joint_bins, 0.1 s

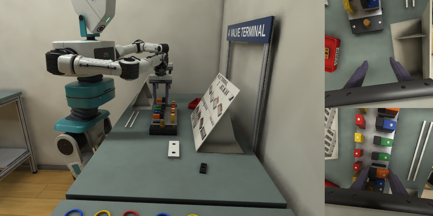R joints 83 -11 -84 72 82 -95 -19, 411 128 87, 0 0 -100, -98 -19 0, 56. L joints 120 79 -117 120 -84 89 -39, 365 364 126, 0 0 -100, -98 -19 0, 72. Torso joints 380. Base. Camera 731 -1028 454, -25 92 -32, 97 26 -1

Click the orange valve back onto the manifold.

128 128 128 128 128 128 128 90 128 128 128 128 128 128 128 144 128 128 128 128
